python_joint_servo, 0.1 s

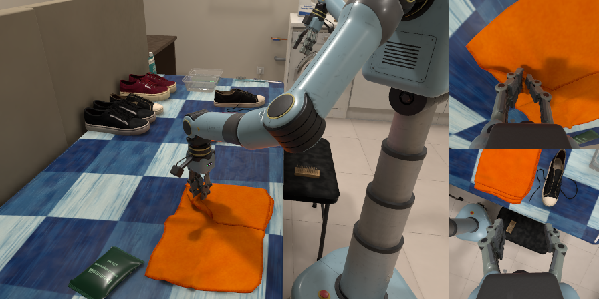R joints 47 5 74 29 -108 -61, 620 -190 1049, 17 39 -90, 94 -35 3, 75. L joints -16 52 90 52 -73 -76, 289 536 783, 0 -1 -100, -97 -25 0, 3. Torso joints 533. Camera -406 968 1391, 70 -52 -49, -59 -81 1
right.servo_j([0.820, 0.087, 1.297, 0.504, -1.893, -1.067])
right.gripper.move(0.075)
left.servo_j([-0.280, 0.906, 1.564, 0.913, -1.272, -1.328])
left.gripper.move(0.003)
torso.move(0.533)

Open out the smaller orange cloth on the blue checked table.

right.servo_j([0.820, 0.087, 1.296, 0.504, -1.893, -1.068])
left.servo_j([-0.340, 0.998, 1.728, 0.970, -1.309, -1.100])
left.gripper.move(0.000)
